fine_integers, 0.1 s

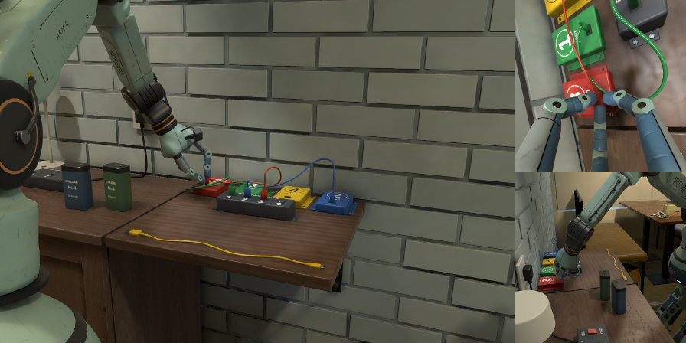R 613 -24 850, 28 -46 -84, -48 69 -54, 11, tips 0 -14 147, 12 6 146, -12 6 147. Base. Camera -418 -411 1159, 94 22 -26, 23 -97 1
61279,-2438,84957,-8556,27573,-8152,1098,0,-1370,14662,1173,644,14643,-1169,650,14661,0,0,0

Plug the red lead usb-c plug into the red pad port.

61279,-2456,84857,-8558,27581,-8138,1101,0,-1384,14665,1178,658,14640,-1164,636,14664,-3,3,0
